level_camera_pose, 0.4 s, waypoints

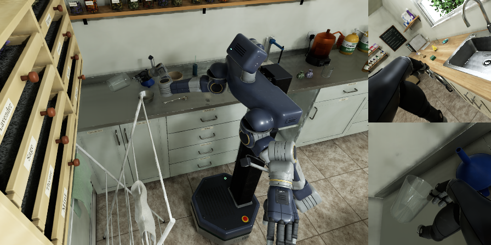R -368 902 1498, -93 27 -24, -9 49 87, 54, tips 15 13 125, 21 81 125, 4 81 125, -12 82 122, -27 84 109. L 231 656 260, -9 90 -42, 19 43 88, 96, tips 15 12 123, 21 -106 124, 4 -106 125, -13 -107 122, -28 -104 102. Camera 1024, 0 67 74, 100 0 0
R408726624407527476491549587054t500500500i500500500m500500500r500500500l500500500 L558664315491590458519543588096t500500500i500500500m500500500r500500500l500500500

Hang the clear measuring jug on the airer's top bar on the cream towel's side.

R395729637407528475492550586054
